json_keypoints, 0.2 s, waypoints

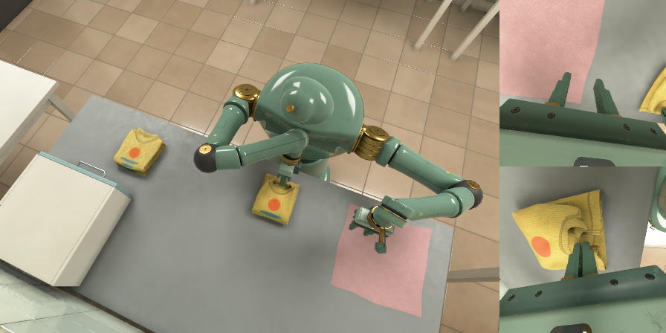R 382 -2 40, 39 1 -92, -92 -5 -39, 3. L 464 293 100, 8 -9 -99, 1 -100 9, 40. Base. Camera 760 42 1060, -35 -17 -92, -39 92 -2
{"right": {"points": [336.0, -3.5, 151.2, 392.7, -1.4, 44.8, 371.8, -2.6, 36.1]}, "left": {"points": [454.1, 304.1, 218.9, 464.2, 263.8, 102.4, 463.7, 323.1, 97.1]}, "base": [0.0, 0.0, 0.000]}

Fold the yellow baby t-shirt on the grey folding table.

{"right": {"points": [340.6, -3.7, 155.2, 396.1, -1.4, 46.9, 358.0, -3.6, 34.8]}, "left": {"points": [455.7, 304.8, 219.5, 464.5, 264.2, 103.1, 463.8, 323.5, 97.6]}, "base": [0.1, -0.3, 0.000]}
